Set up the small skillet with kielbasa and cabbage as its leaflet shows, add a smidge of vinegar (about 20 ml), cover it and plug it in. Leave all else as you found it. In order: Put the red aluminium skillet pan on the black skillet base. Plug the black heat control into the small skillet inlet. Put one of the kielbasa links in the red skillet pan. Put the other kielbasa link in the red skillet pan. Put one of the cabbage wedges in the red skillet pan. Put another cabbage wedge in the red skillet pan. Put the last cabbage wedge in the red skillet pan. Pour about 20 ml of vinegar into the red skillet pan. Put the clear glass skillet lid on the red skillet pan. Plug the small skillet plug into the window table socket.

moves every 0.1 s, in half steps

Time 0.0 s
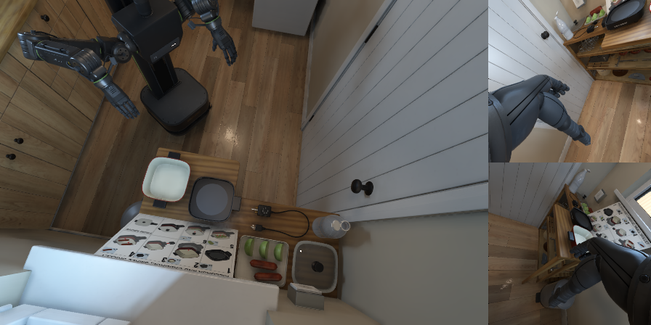C572 R397709378500600500572500430081t513490603i518589604m503589605r489590602l476588586e314685425 L490697433500600500429500570081t513510603i518411604m503410605r489410602l476412586e485672523

R499498502 L499498502
R499496502 L499496502
R499490502e501492498 L499492502e501492498
R501482504e500482500 L499482504e502484501
R501472504e500470500 L499472504e502472501
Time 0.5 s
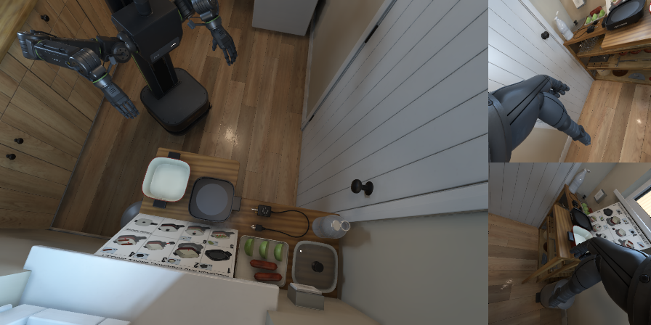C572 R397709377500600500572500430081t513490603i518589604m503589605r489590602l476588586e314684424 L490697433500600500429500570081t513510603i518411604m503410605r489410602l476412586e485671523

R499462504e500462500 L501462504e500462500
R499450502e502452501 L501452504e500454500
R499442502e502446499 L499442502e499448498
R499432502e504440501 L499434502e497444497
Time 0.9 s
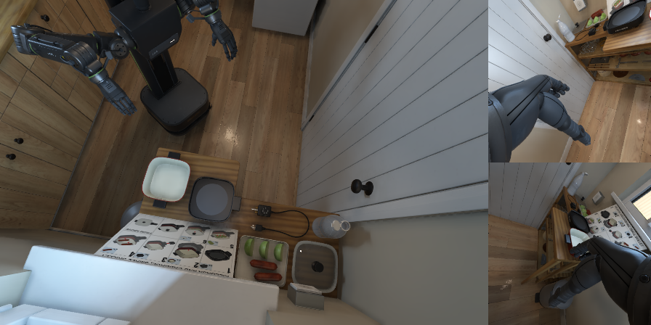C572 R397702377500600500572500430081t513490603i518589604m503589605r489590602l476588586e315677425 L490690433500600500429500570081t513510603i518411604m503410605r489410602l476412586e485664523

R499434504e504440501 L499434502e499444498
R499436504e504442501 L501436504e499444498
R501442504e502446499 L501444504e501446498
R501444502e501446498 L501446504e500448500
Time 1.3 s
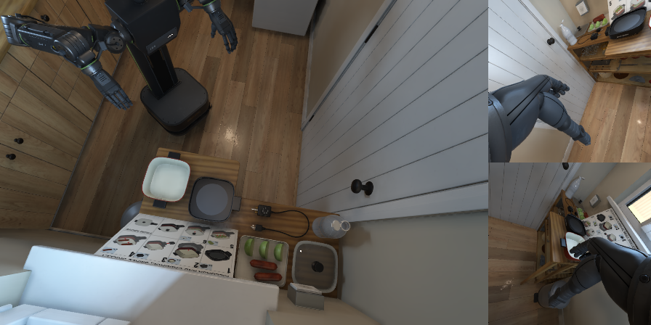C572 R397692378500600500572500430081t513490603i518589604m503589605r489590602l476588586e315667425 L490680433500600500429500570081t513510603i518411604m503410605r489410602l476412586e485655523

R501444502e502446499 L499446502e501448498
R499446502e500446500 L499446502e501448498
R499444504e500446500 L499444504e501446498
R499444504e500446500 L499446504e502446501
